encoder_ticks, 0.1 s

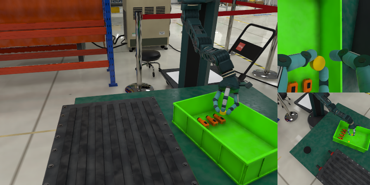R joints -38 66 34 21 -67 75, 665 440 659, 67 8 -74, 48 -81 34, 28, tips 0 -23 153, 18 10 152, -21 12 152. Torso joints 319. Camera 1565 612 1184, -73 -51 -46, -57 82 -1
1615,2797,2431,2290,1281,2904,28,0,-23,153,18,10,152,-21,12,152,319

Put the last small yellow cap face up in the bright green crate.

1615,2797,2429,2291,1283,2903,26,0,-21,152,18,11,152,-19,11,152,297
